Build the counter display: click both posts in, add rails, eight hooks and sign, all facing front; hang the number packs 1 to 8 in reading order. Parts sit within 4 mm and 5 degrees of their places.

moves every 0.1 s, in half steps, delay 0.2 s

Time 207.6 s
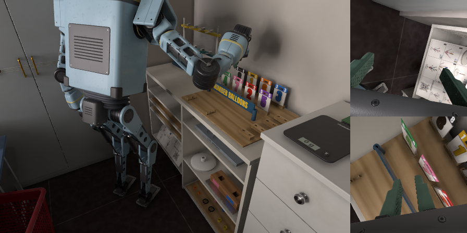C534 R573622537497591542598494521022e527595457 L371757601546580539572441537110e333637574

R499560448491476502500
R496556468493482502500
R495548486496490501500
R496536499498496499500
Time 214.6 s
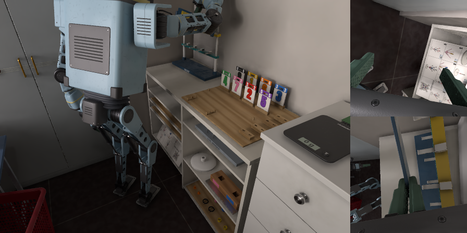C534 R534572649463589527579515559004e543561571 L370757601546580539572441537110e332637574

R528468536500506484500
R522486528501506488500
R515506521501504490500
R510520511
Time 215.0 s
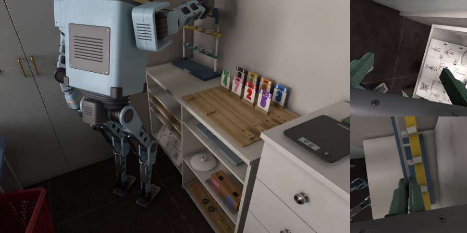C534 R539563657475593528583506555004e535550577 L370757601546580539572441537110e332637574

R503520503
R500514500
hold
R500500500
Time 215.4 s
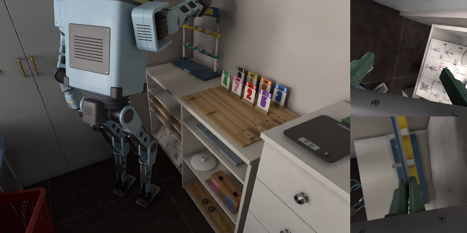C534 R541566660480594528584502554004e534549579 L371757601546580539572441537110e332637574

hold
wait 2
R501506496502500499500
R502514494
R503518495
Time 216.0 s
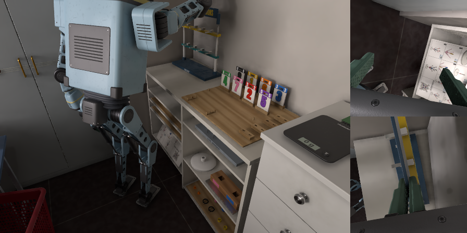C534 R541567660480594528584502554004e534550579 L371757601546580539572441537110e332637574

R502518499
R500520500
R500524500
R500530500
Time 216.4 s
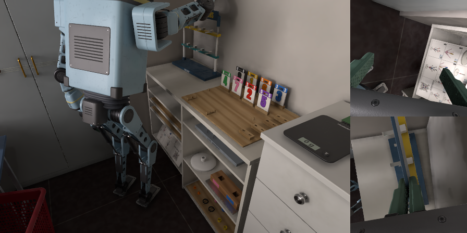C534 R542571660480594529585501553004e537555576 L371757601546580539572441537110e332637574

R500536500499500502500
R500530500499500504500
R498524499499500504500
R498520499
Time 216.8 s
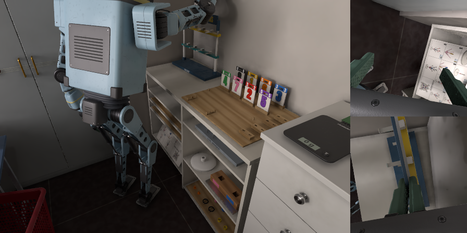C534 R542577660480594529585501553004e538559576 L370757601546580539572441537110e332637574

R498518499498500501500
R498510499
hold
hold
